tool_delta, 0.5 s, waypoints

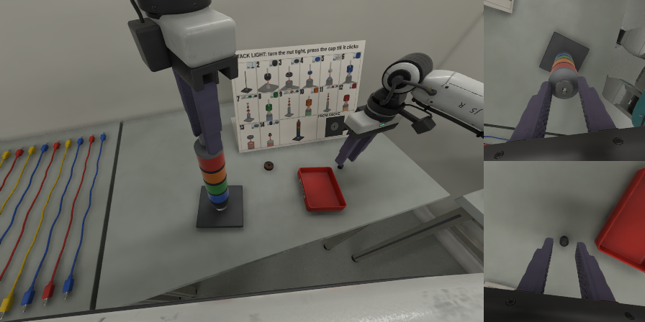R 315 435 349, 0 100 0, -94 -1 -34, 34. L -57 211 215, 1 100 0, 57 -1 -82, 39. Base. Head -5 52. Camera 481, 0 79 61, 100 0 0

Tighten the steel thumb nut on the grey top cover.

R500500500 L500500500500500501497 B500500500 E501500
